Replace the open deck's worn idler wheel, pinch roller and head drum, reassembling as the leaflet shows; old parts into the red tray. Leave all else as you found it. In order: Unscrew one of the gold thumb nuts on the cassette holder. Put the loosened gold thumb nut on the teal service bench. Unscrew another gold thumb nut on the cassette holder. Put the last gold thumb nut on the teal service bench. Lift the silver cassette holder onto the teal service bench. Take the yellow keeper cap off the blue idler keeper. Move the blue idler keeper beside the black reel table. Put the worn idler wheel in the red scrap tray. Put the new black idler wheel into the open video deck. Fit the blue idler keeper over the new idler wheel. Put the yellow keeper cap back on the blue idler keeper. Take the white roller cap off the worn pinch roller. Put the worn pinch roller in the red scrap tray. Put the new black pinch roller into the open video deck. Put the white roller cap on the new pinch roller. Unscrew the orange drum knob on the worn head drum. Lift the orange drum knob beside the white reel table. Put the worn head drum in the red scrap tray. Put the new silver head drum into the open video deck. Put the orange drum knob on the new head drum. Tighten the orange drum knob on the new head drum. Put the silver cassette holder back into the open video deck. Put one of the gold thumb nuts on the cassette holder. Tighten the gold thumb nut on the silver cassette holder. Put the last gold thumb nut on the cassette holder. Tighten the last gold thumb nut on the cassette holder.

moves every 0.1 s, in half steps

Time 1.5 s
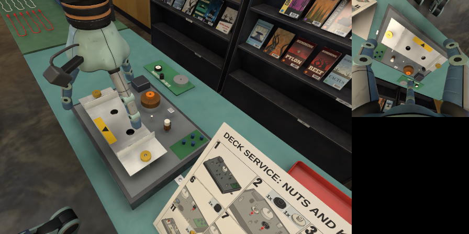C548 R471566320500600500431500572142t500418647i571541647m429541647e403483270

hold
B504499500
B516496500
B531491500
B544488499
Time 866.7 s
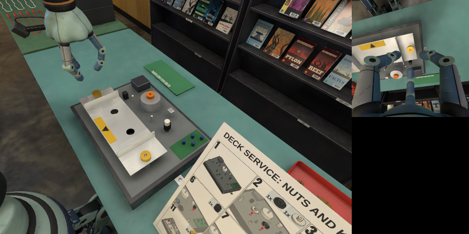C548 R442574357500600501505499600047t500468647i527516646m473516647e430480277

R475448480t500496500i504503500m496502500
R470450476t500488500i511507500m489506500
R472452476t500496500i504502500m496502500
R477458480t500486500i512507500m488507500
R481468483t500496500i504502500m496502500
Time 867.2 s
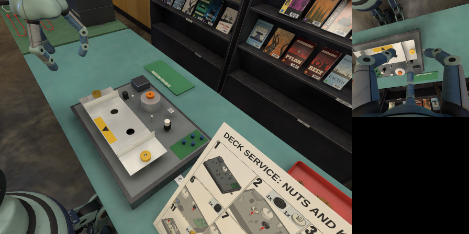C548 R435561351500600501505499600075t500454647i539523647m461522647e430480266

R485482491t500486500i513507500m487507500
R492490495t500489500i510506500m490506500
hold
R498498500
Rt500499500
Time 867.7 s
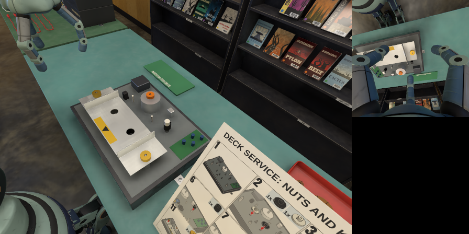C548 R433559350500600500504500600099t500442647i550529647m450529647e430480264

hold
hold
hold
hold
hold
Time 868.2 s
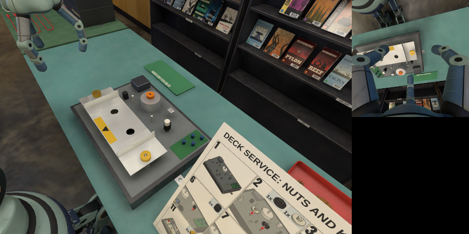C548 R433559350500600500504500600100t500442647i550529647m450529647e430480264

hold
hold
hold
hold
hold
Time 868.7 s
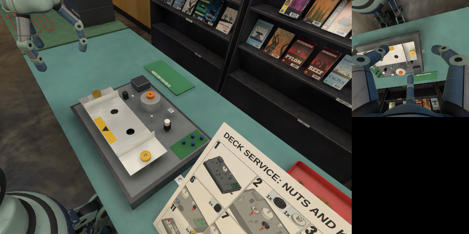C548 R433559350500600500504500600100t500442647i550529647m450529647e430480264

done
